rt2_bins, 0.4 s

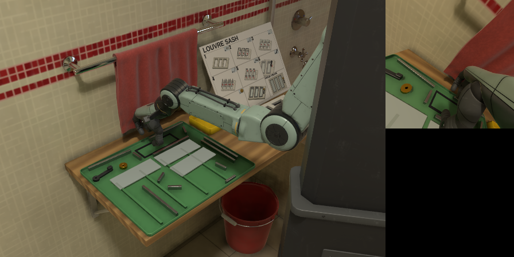R 372 553 60, 4 4 -100, 64 77 6, 35, tips 20 19 135, 21 93 137, 8 52 90, -13 48 79. Base. Camera -695 205 832, 82 15 -55, 18 -98 0

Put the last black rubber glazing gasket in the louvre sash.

0 122 138 109 129 127 136 177 128 128 128 128 128 128 128 128 128 128 128 128 128 128 128
